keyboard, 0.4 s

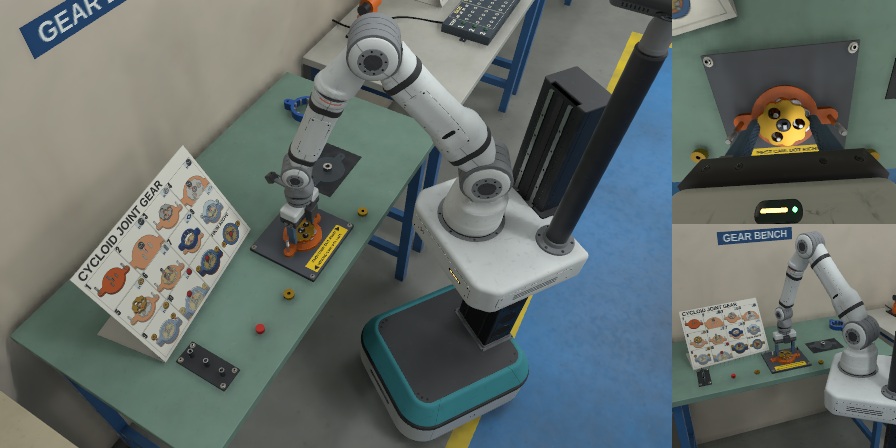R -94 1154 908, 0 100 0, 51 0 86, 72. Base. Camera 1199, 0 78 63, 100 0 0

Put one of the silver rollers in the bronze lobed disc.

> z10
